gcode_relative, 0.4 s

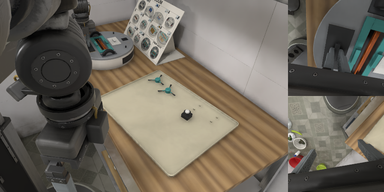R 349 -168 336, 0 0 -100, 0 100 0, 110. L 4 682 88, 0 0 -100, 82 58 0, 11. Base. Camera 478 -370 668, -12 76 -64, 99 16 0

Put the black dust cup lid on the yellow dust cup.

T2 G91 G1 X0.0 Y0.0 Z0.0 A0.0 B0.0 C0.0 S41.8
